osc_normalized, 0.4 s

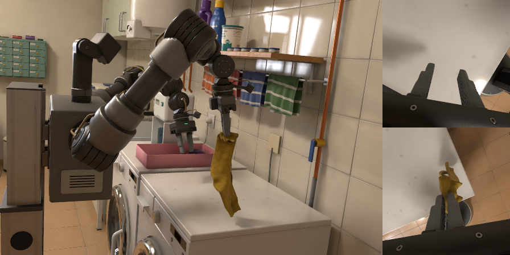R 486 -182 1154, 17 -3 -98, -19 -98 0, 6. L 502 200 995, 13 -35 -93, -93 -36 0, 40. Base. Camera -50 -1242 1375, 36 92 -18, 93 -35 8

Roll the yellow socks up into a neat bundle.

[-0.013, 0.001, -0.115, 0.001, 0.005, -0.101, 0.87, 0.000, 0.000, 0.000, 0.000, 0.000, 0.000, 0.27, 0.000, 0.000, 0.000]
